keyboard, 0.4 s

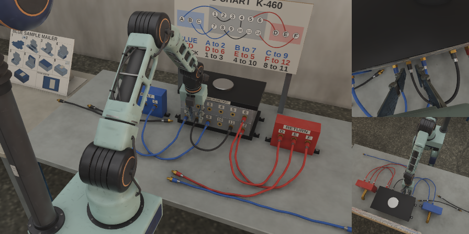R 84 847 1114, 10 96 25, 93 0 -37, 32. Base. Camera 1782, 0 61 80, 100 0 0

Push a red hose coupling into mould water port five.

> a19 r34 s58 q16
